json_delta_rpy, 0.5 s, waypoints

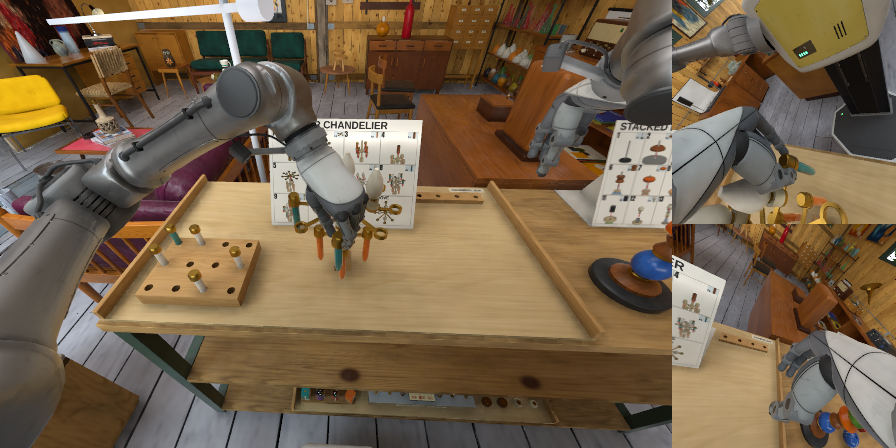R 562 -341 1112, 0 0 -100, 91 -42 0, 46, tips 13 19 134, 25 82 135, 7 82 135, -11 44 71. L 448 12 1018, 10 -10 -99, 71 71 0, 11, tips 15 -32 134, 17 -69 135, 7 -48 68, -11 -47 60. Base. Camera 138 2 1332, 74 3 -67, 4 -100 0

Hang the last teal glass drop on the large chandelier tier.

{"right": {"position": {"x": -0.1, "y": -0.6, "z": -0.1}, "thumb": {"thumb_x": 0.5, "thumb_y": -0.5, "thumb_z": 0.3}, "index": {"index_x": 0.0, "index_y": 0.1, "index_z": 0.0}, "ring": {"ring_x": 0.0, "ring_y": -0.4, "ring_z": -0.6}}, "left": {"position": {"x": 7.3, "y": 22.9, "z": 33.0}, "rotation": {"roll": 0.6, "pitch": 0.6, "yaw": 2.8}, "grip": 0.20, "thumb": {"thumb_x": -1.0, "thumb_y": 7.2, "thumb_z": 0.0}, "index": {"index_x": 0.0, "index_y": -7.4, "index_z": 0.0}, "middle": {"middle_x": 0.0, "middle_y": 2.0, "middle_z": 8.4}, "ring": {"ring_x": 0.0, "ring_y": 3.0, "ring_z": 7.0}}, "base": {"forward": 0.0, "left": 0.1, "turn_left": 0.0}}
